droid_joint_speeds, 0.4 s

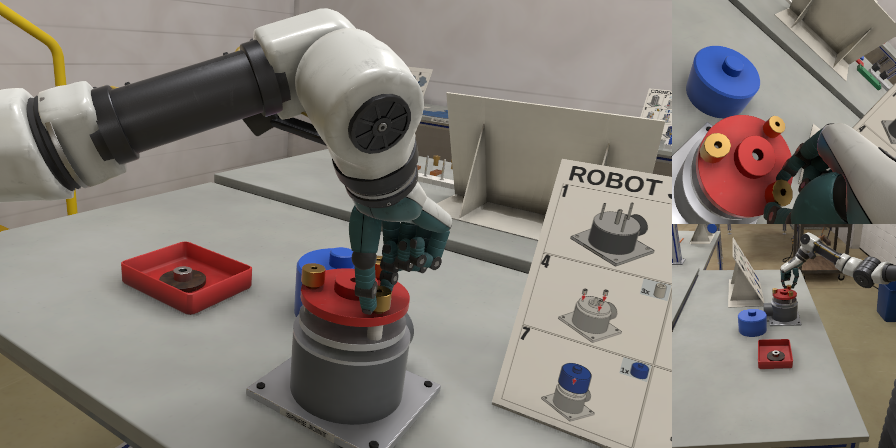R joints 55 54 47 55 -81 -39, 500 -665 151, -1 0 -100, 100 9 -1, 10, tips 16 29 124, 16 64 126, 7 43 68, -10 40 60, -21 39 54. Torso joints 337. Base. Camera 80 -902 387, 77 54 -33, 60 -80 8

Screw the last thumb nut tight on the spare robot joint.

[-0.67, 0.07, 0.81, -0.46, 0.26, 1.69, 1.00, 0.000, 0.000, 0.000, 0.000, -0.003, -0.002, 0.000, 0.001, -0.003, 0.000, 0.003, -0.003, -0.001, 0.005, -0.003, 0.000, 0.000, 0.000, 0.000]
